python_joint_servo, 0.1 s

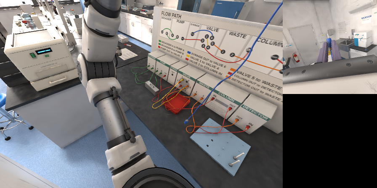R joints -49 107 17 101 -106 -52 -22, 552 -124 848, 41 -89 20, -91 -42 0, 11. Torso joints 684. Base. Head 20 44. Camera 247 28 659, 67 25 -69, 35 -94 0
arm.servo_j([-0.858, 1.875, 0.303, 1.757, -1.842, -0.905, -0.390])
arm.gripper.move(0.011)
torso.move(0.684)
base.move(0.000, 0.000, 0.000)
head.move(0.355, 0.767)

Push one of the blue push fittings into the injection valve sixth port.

arm.servo_j([-0.858, 1.876, 0.303, 1.758, -1.842, -0.905, -0.391])
arm.gripper.move(0.000)
base.move(0.026, 0.035, -0.028)
